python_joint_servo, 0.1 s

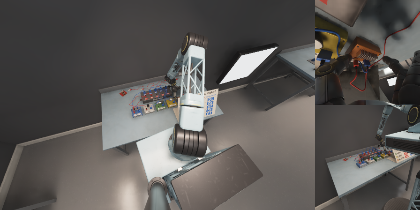R joints 32 65 14 97 119 -51 -89, 578 -355 923, -36 -39 -85, 49 -85 19, 89, tips 0 -57 176, 30 125 157, 0 55 178, -30 122 159. Torso joints 753. Camera 4 176 1890, 49 -21 -85, -40 -92 0
arm.servo_j([0.561, 1.129, 0.238, 1.685, 2.078, -0.888, -1.557])
arm.gripper.move(0.089)
arm.move_thumb(0.000, -0.057, 0.176)
arm.move_index(0.030, 0.125, 0.157)
arm.move_middle(0.000, 0.055, 0.178)
arm.move_ring(-0.030, 0.122, 0.159)
torso.move(0.753)

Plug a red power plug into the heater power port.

arm.servo_j([0.563, 1.124, 0.235, 1.700, 2.071, -0.878, -1.548])
arm.gripper.move(0.090)
arm.move_ring(-0.030, 0.125, 0.156)
